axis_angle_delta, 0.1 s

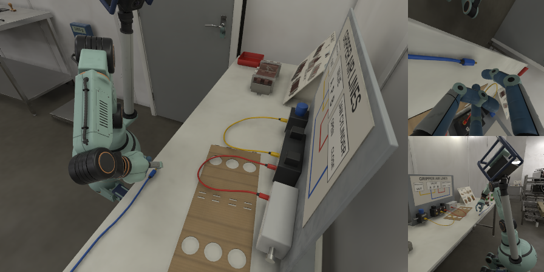R 338 -183 53, 4 67 -74, 4 74 67, 31, tips 0 29 102, 18 10 147, -18 11 147. Base. Camera 678 -542 618, -29 68 -67, 92 40 1

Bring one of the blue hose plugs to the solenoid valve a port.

position: -1.0 0.0 -1.8; rotation: -0.02 0.16 0.99 3.0; gripper: 3.1; thumb: 0.0 0.0 0.0; index: 0.0 0.0 0.0; middle: 0.0 0.0 0.0
base: 0.0 0.0 0.0
